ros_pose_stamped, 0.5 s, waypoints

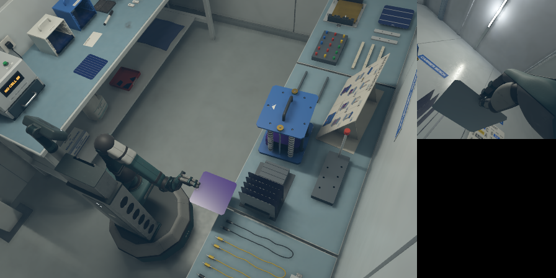R 80 -485 129, 1 -100 6, 0 6 100, 0, tips 14 42 124, 23 51 125, 5 53 125. Base. Camera -370 -1016 1564, 40 35 -85, 43 -89 -16
pose: {position: {x: 0.0796, y: -0.4846, z: 0.1291}, orientation: {x: 0.686, y: 0.003, z: 0.004, w: 0.727}}
gripper: {position: 0.0000}
thumb: {thumb_x: 0.0143, thumb_y: 0.0422, thumb_z: 0.1238}
index: {index_x: 0.0231, index_y: 0.0513, index_z: 0.1252}
middle: {middle_x: 0.0055, middle_y: 0.0532, middle_z: 0.1249}
base: {forward: 0.0000, left: 0.0000, turn_left: 0.000}

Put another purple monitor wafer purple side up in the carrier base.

pose: {position: {x: 0.0798, y: -0.4846, z: 0.1292}, orientation: {x: 0.686, y: 0.003, z: 0.003, w: 0.727}}
gripper: {position: 0.0003}
thumb: {thumb_x: 0.0165, thumb_y: 0.0612, thumb_z: 0.1159}
index: {index_x: 0.0201, index_y: 0.0391, index_z: 0.1207}
middle: {middle_x: 0.0052, middle_y: 0.0452, middle_z: 0.1210}
base: {forward: 0.1595, left: 0.0002, turn_left: 0.003}
